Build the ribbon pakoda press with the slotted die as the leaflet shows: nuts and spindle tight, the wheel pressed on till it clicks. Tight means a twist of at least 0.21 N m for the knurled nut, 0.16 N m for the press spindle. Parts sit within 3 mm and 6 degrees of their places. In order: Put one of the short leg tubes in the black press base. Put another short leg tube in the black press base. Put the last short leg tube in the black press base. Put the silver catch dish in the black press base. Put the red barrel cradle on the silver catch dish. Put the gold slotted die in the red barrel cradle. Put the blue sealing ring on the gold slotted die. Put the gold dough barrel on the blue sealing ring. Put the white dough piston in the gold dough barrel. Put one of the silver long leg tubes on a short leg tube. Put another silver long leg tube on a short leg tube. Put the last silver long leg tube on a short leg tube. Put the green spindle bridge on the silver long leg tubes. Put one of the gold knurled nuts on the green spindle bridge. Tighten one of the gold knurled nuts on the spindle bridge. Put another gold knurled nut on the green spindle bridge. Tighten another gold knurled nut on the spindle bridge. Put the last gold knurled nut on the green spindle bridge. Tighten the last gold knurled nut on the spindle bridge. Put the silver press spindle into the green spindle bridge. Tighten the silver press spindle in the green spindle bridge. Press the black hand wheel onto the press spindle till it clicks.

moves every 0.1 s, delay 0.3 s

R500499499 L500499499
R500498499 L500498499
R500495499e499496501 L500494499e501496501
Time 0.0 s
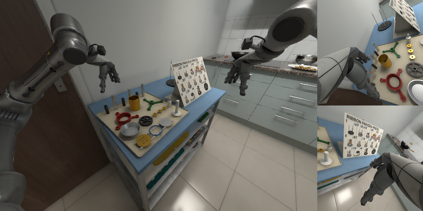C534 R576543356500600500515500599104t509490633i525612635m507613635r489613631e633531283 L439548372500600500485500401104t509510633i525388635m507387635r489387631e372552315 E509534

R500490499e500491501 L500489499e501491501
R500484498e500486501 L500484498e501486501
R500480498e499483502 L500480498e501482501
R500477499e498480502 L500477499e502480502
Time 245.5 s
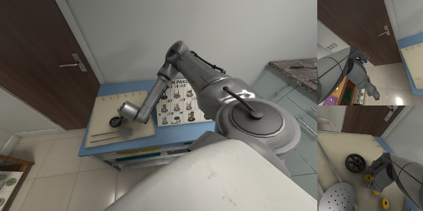C550 R441649348500600501440499580021t515531634i525568635m507568635r489544566e522553368 L356543295500600500558500418104t509510633i525388635m507387635r489387631e348546208 E465550

R501438500t501510498m500493498r500501497e509450499
R501435500t501511497i500496499m499493497e509448495
R501433500t501511497r500501498e512448493
R503434501t500511497e515449490
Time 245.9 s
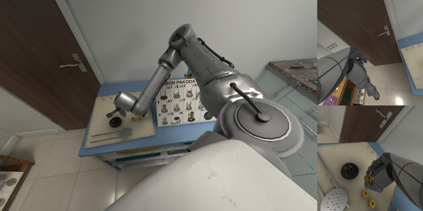C550 R441627348499600501440499580020t515531634i526568635m507568636r489545562e525535368 L357543295500600500558500418104t509510633i525388635m507387635r489387631e348546208 E465550

R507434503500499499500t500510497r500502499e521450488
R521442510500498499500t500510497e539459489
R536453517500497500500t500510497e557471489
R549469524499496500500t500510498e569485488
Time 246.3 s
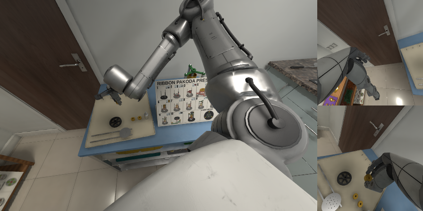C550 R442599349500600501439499579020t516532634i526568635m506567635r489546560e532514365 L356543295500600500558500418104t509510633i525388635m507387635r489387631e348546208 E465550

R557482528499495500500t500510498e575497485
R559491530500495500500t500510498e575505482
R559496530500495499500t500511497e571508477
R559498529500494499500t500510497e567510472
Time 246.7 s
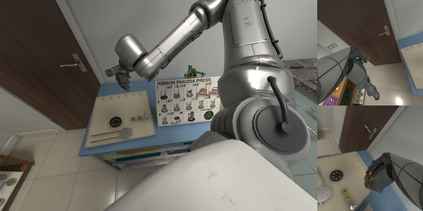C550 R461585358499600500435499576020t515532634i526568635m506567635r489547560e561506359 L356543295500600500558500418104t509510633i525388635m507387635r489387631e348546208 E465550

R558497529500494500500t500510497
R559497529500494500500t500510497
R559498529500494499500t500510497
R559498529500494499500t500510497
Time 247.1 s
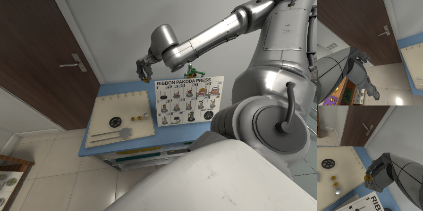C550 R485584371499600500428499570020t516532634i526568635m506567635r489547560e591511347 L356543295500600500558500418104t509510633i525388635m507387635r489387631e347547208 E465550

R558497529500493499500t500510497
R558497529500493499500t499510498
R558497529500493499500t499510498
R558497528500494499500t499510498
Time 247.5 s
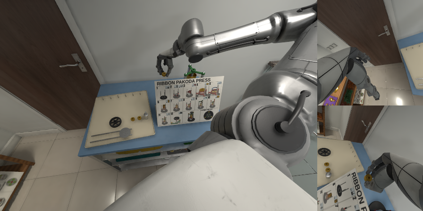C550 R510583384499600500422500562020t516532634i526568635m506567635r489547560e610516331 L356543296500600500558500418104t509510633i525388635m507387635r489387631e347547208 E465550

R558496528500494499500t499510497e511510487
R558496529500494499500t499510497e507509492
R557497529501494499500t499510497
R558498528500494499500t499510497
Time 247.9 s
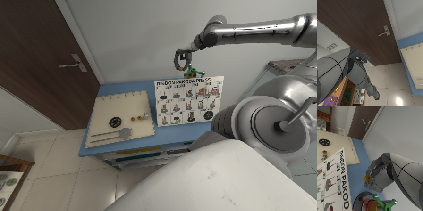C550 R535582397499600499416500555020t515532634i526568635m506567635r489547560e618520322 L356543296500600500558500418104t509510633i525388635m507387635r489387631e347547208 E465550

R557499528500495499500t499510497
R555506527500496499500t499510497
R550514524500496498500t499510498m500493497
R536522517t499510498
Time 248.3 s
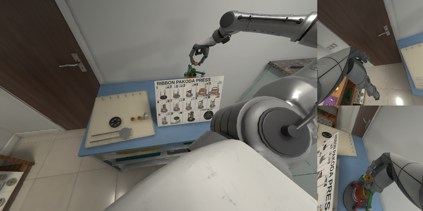C550 R560582410499600500412499548020t516532634i526568635m506567635r489547560e619521321 L356542296500600500558500418104t509510633i525388635m507387635r489387631e347546208 E465550

R521527510501498499500t499510498
R510525503t499511497
R503518499t499511497
R500508498t499511497
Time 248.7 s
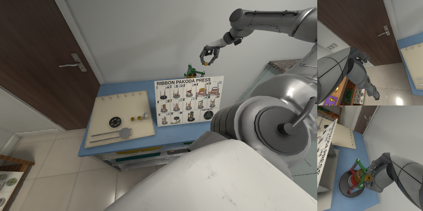C550 R576591418499600500410499544020t515531634i526568635m506567635r489547560e614519327 L356542296500600500558500418104t509510633i525388635m507387635r489387631e347546208 E465550

R500502498t499510497
Rt499510497
Rt498510497
Rt498510497
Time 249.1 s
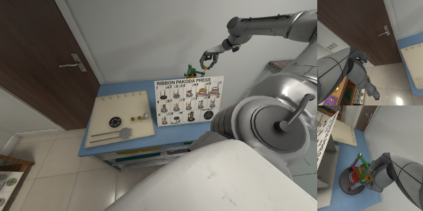C550 R577596418500600500410500543020t515532634i526568635m506567635r489547560e613519328 L356542296500600500558500418104t509510633i525388635m507387635r489387631e347546208 E465550

Rt498510497
R499497498t498510497
R498497497t498510497
Rt498510497
Rt498510498
Rt498510498
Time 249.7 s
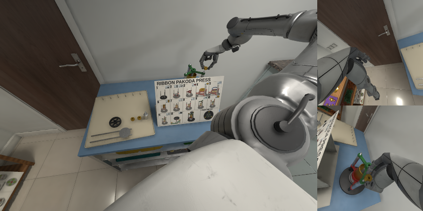C550 R577596418500600500410500543020t515531634i526568635m506567635r489547560e613519328 L356542296500600500558500418104t509510633i525388635m507387635r489387631e347546208 E465550

Rt498510498
R499499498t498511497
R499501498t498511497
R500503499t498511497
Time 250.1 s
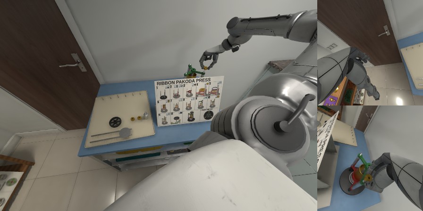C550 R577596418500600500410500543020t515531634i526568635m506567635r489547560e613519328 L356542296500600500558500418104t509510633i525388635m507387635r489387631e347546208 E465550

R500504499t498510497
R500504498t498510497
R500504498t498510497
R500503498t498510497
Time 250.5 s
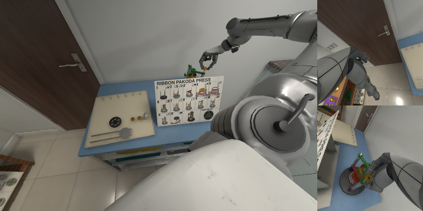C550 R577598418500600500410500544020t515532634i526568635m506567635r489547560e613519329 L356542296500600500558500418104t509510633i525388635m507387635r489387631e347546208 E465550

R499503498t498510497
R499504498t497510497
R500505499t497510498
R500504498t497510498
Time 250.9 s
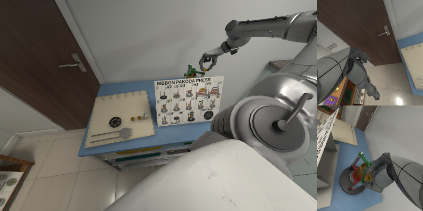C550 R577600418500600500410500544020t515532634i526568635m506567635r489547560e612519329 L356542296500600500558500418104t509510633i525388635m507387635r489387631e347546208 E465550

R500502498t497510498
Rt497511497
Rt497510497
Rt497510497m501493497
